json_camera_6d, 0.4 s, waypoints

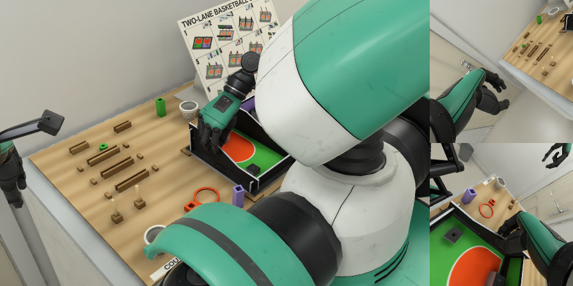R 5 10 1005, -13 75 65, -65 43 -62, 1, tips 15 39 124, 21 55 125, 4 54 125, -10 40 66, -22 39 60. L -321 79 649, 0 78 62, 41 57 -71, 24, tips 15 -27 124, 24 -67 125, 6 -66 125, -10 -40 66, -22 -40 59. Base. Camera 707, 0 -78 -62
{"right": {"position": [0.005, 0.010, 1.005], "rotation": [0.748, 0.502, -0.433, -0.651, 0.432, -0.624], "gripper": 0.001, "thumb": [0.015, 0.039, 0.124], "index": [0.021, 0.055, 0.125], "middle": [0.004, 0.054, 0.125], "ring": [-0.010, 0.040, 0.066], "little": [-0.022, 0.039, 0.060]}, "left": {"position": [-0.321, 0.079, 0.649], "rotation": [0.912, -0.255, 0.320, 0.410, 0.569, -0.713], "gripper": 0.024, "thumb": [0.015, -0.027, 0.124], "index": [0.024, -0.067, 0.125], "middle": [0.006, -0.066, 0.125], "ring": [-0.010, -0.040, 0.066], "little": [-0.022, -0.040, 0.059]}, "base": [0.000, 0.000, 0.000]}

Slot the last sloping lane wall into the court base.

{"right": {"position": [0.006, 0.014, 1.008], "rotation": [0.744, 0.505, -0.438, -0.658, 0.439, -0.612], "gripper": 0.000, "thumb": [0.014, 0.046, 0.121], "index": [0.020, 0.051, 0.124], "middle": [0.004, 0.050, 0.123], "ring": [-0.010, 0.040, 0.065], "little": [-0.021, 0.039, 0.059]}, "left": {"position": [-0.320, 0.079, 0.650], "rotation": [0.909, -0.260, 0.326, 0.417, 0.567, -0.711], "gripper": 0.025, "thumb": [0.015, -0.027, 0.124], "index": [0.024, -0.066, 0.125], "middle": [0.006, -0.066, 0.125], "ring": [-0.010, -0.040, 0.066], "little": [-0.021, -0.040, 0.059]}, "base": [0.000, 0.000, 0.000]}
